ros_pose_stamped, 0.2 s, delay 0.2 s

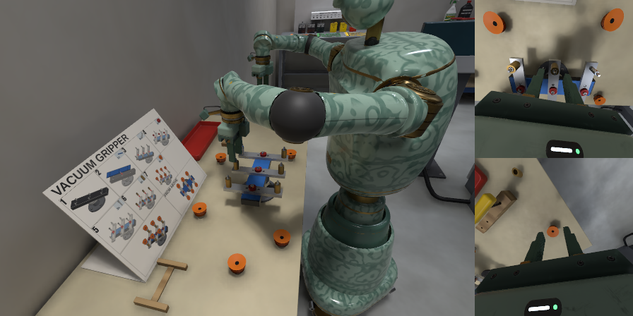R 383 -390 167, 0 0 -100, -59 -81 0, 38. L 486 131 142, 1 -2 -100, -37 -93 1, 38. Base. Camera 418 788 566, 8 -83 -55, -100 -5 -7
right_pose: {position: {x: 0.3826, y: -0.3896, z: 0.1674}, orientation: {x: -0.950, y: 0.311, z: -0.001, w: 0.000}}
right_gripper: {position: 0.0375}
left_pose: {position: {x: 0.4863, y: 0.1306, z: 0.1416}, orientation: {x: 0.983, y: -0.186, z: 0.007, w: 0.007}}
left_gripper: {position: 0.0377}
base: {forward: 0.0000, left: 0.0000, turn_left: 0.000}

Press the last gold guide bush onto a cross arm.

right_pose: {position: {x: 0.4540, y: -0.4274, z: 0.1258}, orientation: {x: -0.950, y: 0.311, z: -0.001, w: -0.003}}
left_pose: {position: {x: 0.4528, y: 0.1917, z: 0.1873}, orientation: {x: 0.983, y: -0.186, z: 0.004, w: 0.006}}
